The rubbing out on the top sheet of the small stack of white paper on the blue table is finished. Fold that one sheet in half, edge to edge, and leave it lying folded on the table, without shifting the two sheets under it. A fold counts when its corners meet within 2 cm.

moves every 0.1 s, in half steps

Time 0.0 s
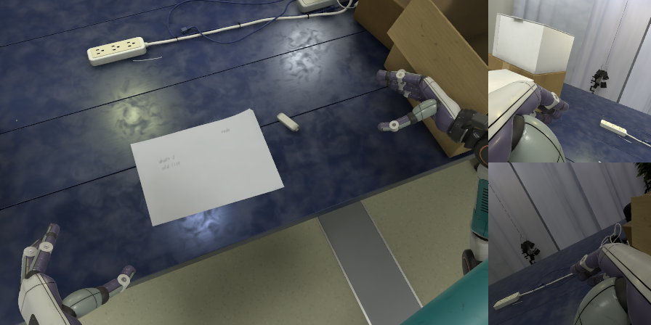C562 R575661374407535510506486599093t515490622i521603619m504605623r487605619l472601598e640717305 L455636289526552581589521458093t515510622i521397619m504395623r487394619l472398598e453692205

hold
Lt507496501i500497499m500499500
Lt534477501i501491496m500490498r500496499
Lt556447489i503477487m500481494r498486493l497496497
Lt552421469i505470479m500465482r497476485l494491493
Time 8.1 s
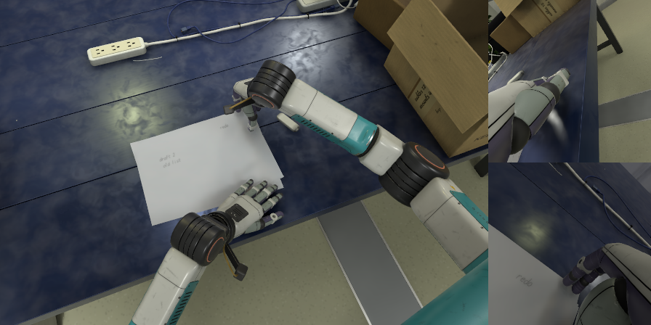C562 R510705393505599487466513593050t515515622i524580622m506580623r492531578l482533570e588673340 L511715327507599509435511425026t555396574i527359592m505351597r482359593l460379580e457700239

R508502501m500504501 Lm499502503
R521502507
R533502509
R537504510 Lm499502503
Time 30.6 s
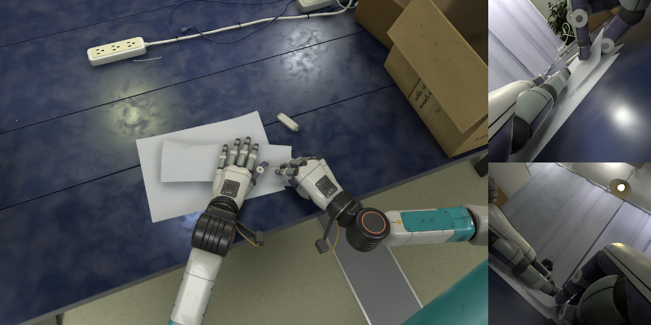C562 R530705357446561557458421545000t514542623i524551620m505550624r492528564l483531556e649698323 L508722356510590541478543412027t556396574i527360592m505349596r482358592l460379580e475716241

L500514498r500501501
hold
L500504498498500500500t500501501i500500501
Lr500502502
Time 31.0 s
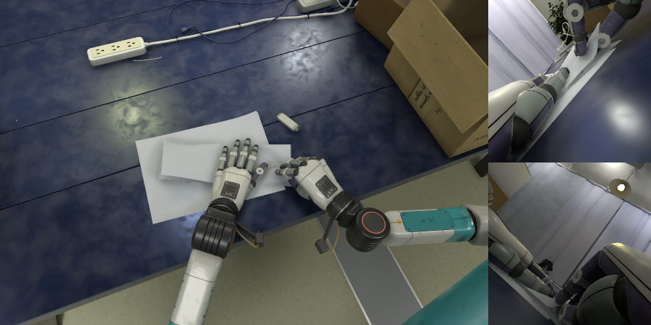C562 R530705357446561557458421545000t514542623i524551620m505550624r492528564l483531556e649698323 L508723356511590542478543412026t556396573i527360591m505349595r482358591l460379580e475717241

Lm500501501
Lt500501502
hold
Lm500502501r500501502
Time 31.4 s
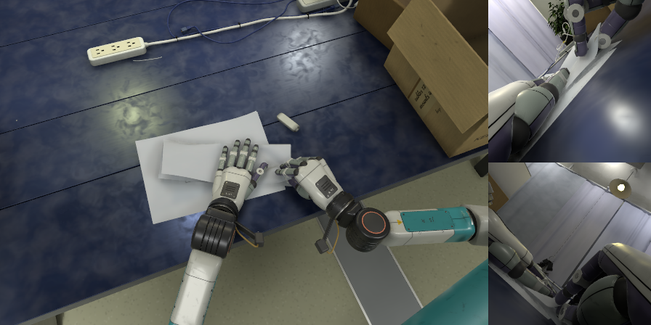C562 R530705357446561557458421545000t514542623i524551620m505550624r492528564l483531556e649698323 L508723356511590542478543412027t555396574i526359592m505349596r482358592l460379580e475717241

Li501501501m500502502
hold
Li501501500r501502502
Li500501501r501501501
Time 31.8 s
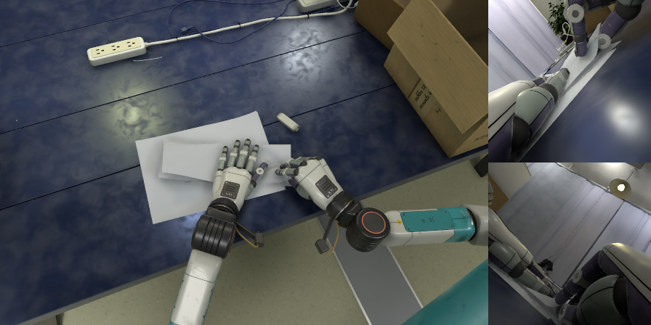C562 R530705357446561557458421545000t514542623i524551620m505550624r492528564l483531556e649698323 L508723356511590542478543412026t555396574i527360592m505350597r482358593l460379580e475717241

Lr501501501
Lt501501502
hold
R500498500t504526487i497490496m499485492r499501500l501500502
R500490500t507539475i495483492m498478486l501500503 Lt500501502
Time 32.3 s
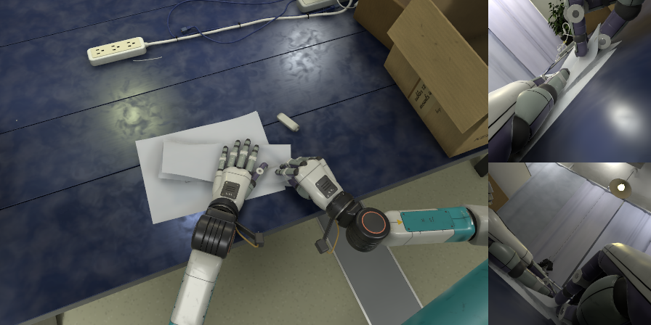C562 R530705357446562557458421545000t515542623i524550620m506550624r492529565l483531557e649698323 L508723356511590542478543412026t555396574i527360592m505351597r483359593l460379580e475717241

R500486502t506535478i495486493m499480487r499501501 Lt501501502
R498486502t503520489i498495498m499493495r500500503l501499505 Lr500501501
R497488504t501506497i499500500m500499497r500502510l500501507 Lm499500501
R497488506t500496500i499506502m500507500r499502507l499501511
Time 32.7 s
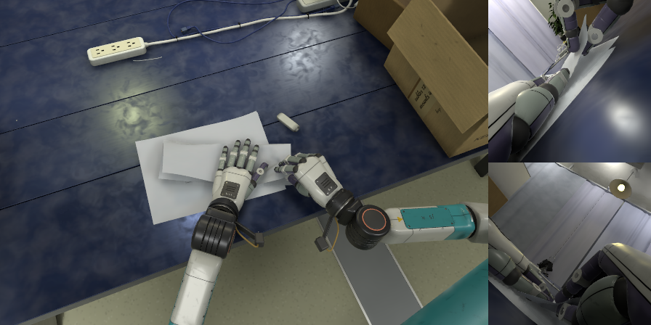C562 R529703357446562557458421545000t515542622i524552620m507552623r492530572l483531563e649697324 L508723356511590542478543412026t556396574i527360592m504350597r483359593l460379580e475717241

R511488494t500500499i500503501m500502499r499502506 Li499500500
R536488473t500497499i500505501m500505499r500501503
R556486464i500502500m500502499r500500502 L500498500
R563480473t500495500i500505501m500505500r500500502l500501502e561468483 L500486500r499501501
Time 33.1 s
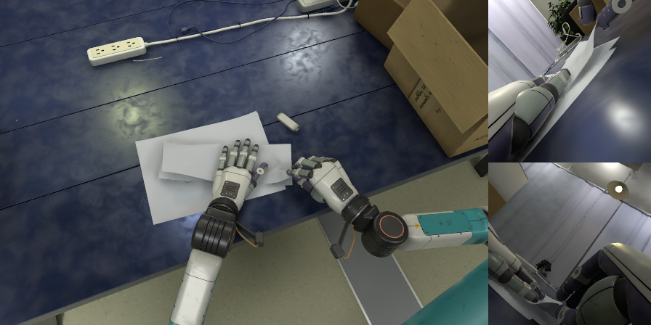C562 R538700352446561557458421545002t515539621i524556621m506556622r492531577l482532569e656695321 L508722356511590541478543412027t556397575i526360592m504350597r483359593l460379580e475717241

R564474492t500497501i500502501m500502501l500501502e565454488 L510470500m501500500
R564470508t500494500i500505501m500505500e565444486 L529454498t500500499r500499500
R549476513t500492500i500507501m500507500 L549458495t500499499
R523488508t500490500i500510501m500510500 L563478495
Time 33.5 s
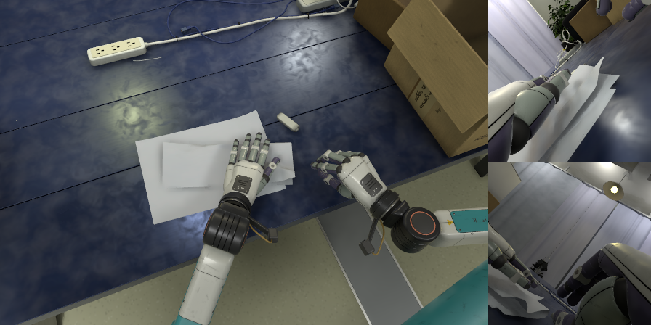C562 R550694353445561557458421545016t515532622i524563623m506563623r491531579l482532570e669685318 L516715355510591541478542412027t556397575i526360592m505350597r482359593l460379580e477717245

Rt500489500i500511500m500511500 L565506496t500499499
Rt500489500i500512500m500511500 L557528497r500499499
Rt500488500i500511499m500511500 L539536496t501500500
Rt500491500i500508500m500509500 L516530498t499500500
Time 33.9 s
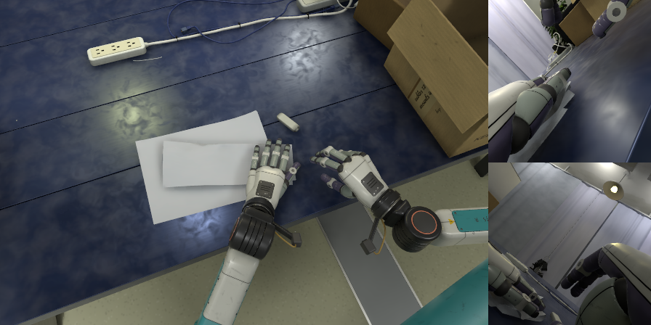C562 R550694353446562557458421545043t515519622i524577623m507577623r491531579l482532570e669684318 L527720354510591541478542412026t557396574i526360592m505350597r482358592l460379580e485722246

Rm500505500 L502520500
Ri500502500 L500518500t497499500
L500514498t499499500
hold
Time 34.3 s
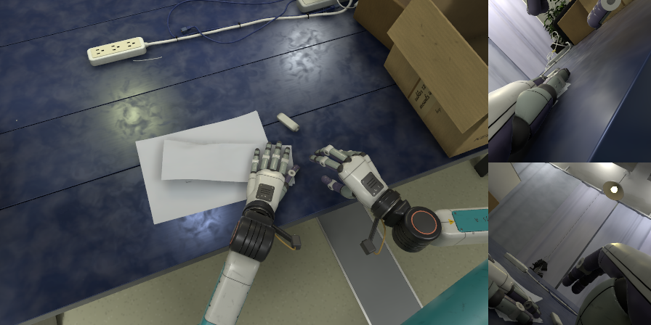C562 R550694353446561557458421545049t515515622i524580623m507580623r491531579l482532570e669684318 L527723355511590542478543412026t555396574i526360592m505350596r482357592l460379580e486722244

L500496498t502501500i501500500m500501500
L500482500t501501500
L490456498500502500500
L473428492502506498500
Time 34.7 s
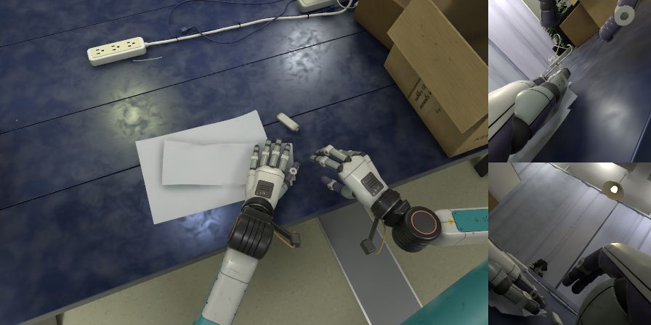C562 R550694353446561557458421545049t515515622i524580623m507580623r491531579l482532570e669684318 L525717354511590541477543413027t556396574i527360592m505350597r482358592l460379580e484721246

L448422486504510499500e447466504
L428436481504510499500t499500500
L416450477502510498500
L411458476502510498500
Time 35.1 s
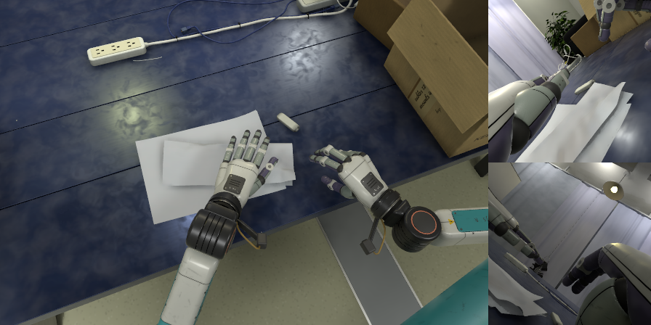C562 R550694353445561557458421545049t515515622i524580623m507580623r491531579l482532570e669684318 L509703350515589543471545416027t555396574i527360592m505350597r482358592l460379580e471713244

L407468476504510499500t499499501
L405474473505510497500
L403478473503510496500t500500501
L403480475502510498500e462460456
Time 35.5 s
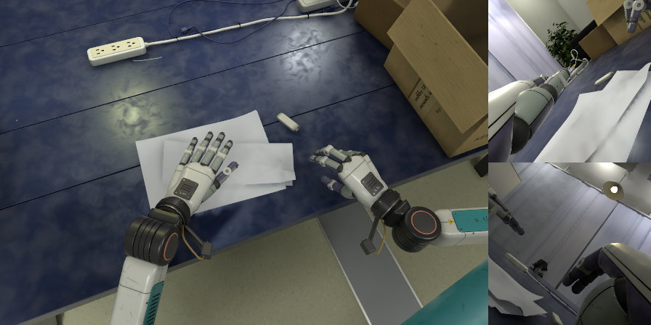C562 R550694353445561557458421545049t515515622i524580623m507580623r491531579l482532570e669684318 L488698344520588544465548420026t555396575i527360592m505350597r482358592l460379580e458702233

L403484475504510499500t501500500e473468464
L403486473504510499500e479474468
L403488473502510498500
L405488473502510498500
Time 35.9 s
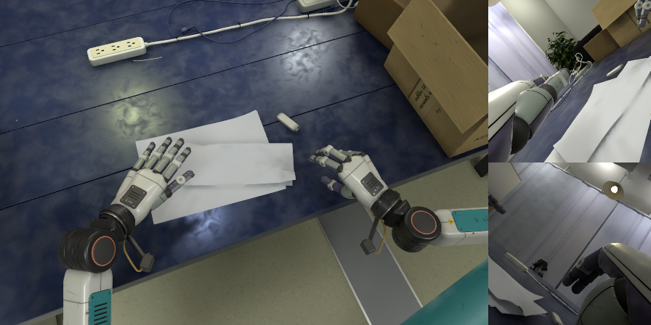C562 R550694353446562557458421545049t515515622i524580623m507580623r491531579l482532570e669684318 L470695340524586545460551424027t556396575i527360592m505350597r482358592l460379580e453696226

L405490473502510498500
L403492473502510498500
L403492475504510499500
L403492475504510499500
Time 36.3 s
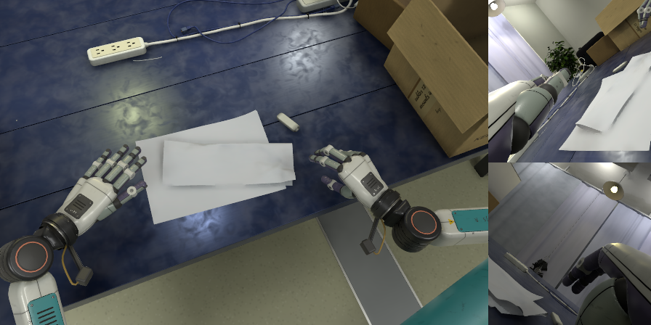C562 R550694353446561557458421545049t515515622i524580623m507580623r491531579l482532570e669684318 L448693334529584545455554429027t556396575i527360592m505350597r482358592l460379580e451693227

L426494479502508498500
L465498489
hold
hold
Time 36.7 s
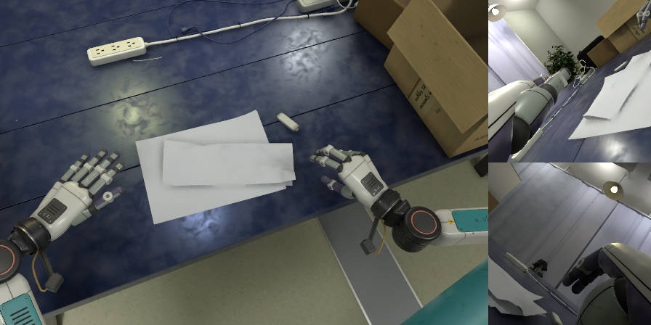C562 R550694353446561557458421545049t515515622i524580623m507580623r491531579l482532570e669684318 L438693331531584545453555431027t556396575i527360592m505350597r482358592l460379580e449690229

hold
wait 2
L502500502
hold
hold
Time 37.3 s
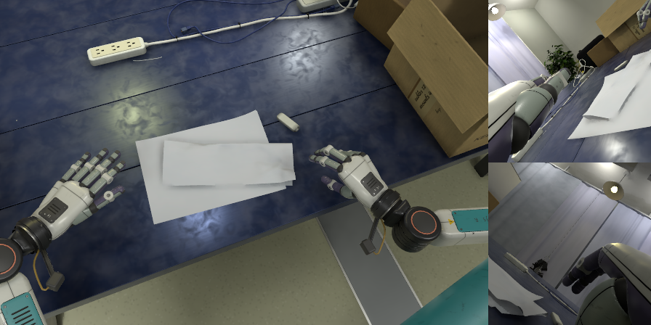C562 R550694353446561557458421545049t515515622i524580623m507580623r491531579l482532570e669684318 L439693332531584545453555431027t556396575i527360592m505350597r482358592l460379580e449690230

L500500500
hold
hold
hold
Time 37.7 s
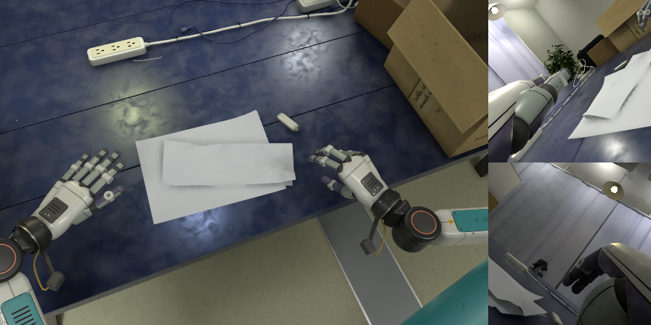C562 R550694353446561557458421545049t515515622i524580623m507580623r491531579l482532570e669684318 L439693332531584545453555431027t556396575i527360592m505350597r482358592l460379580e449691230

hold
hold
hold
hold
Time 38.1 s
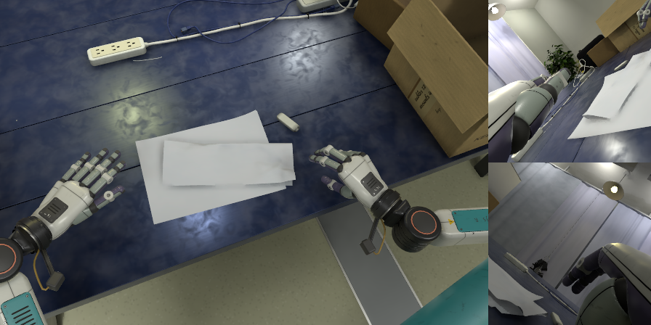C562 R550694353446561557458421545049t515515622i524580623m507580623r491531579l482532570e669684318 L439693332531584545453555431027t556396575i527360592m505350597r482358592l460379580e449691230

done
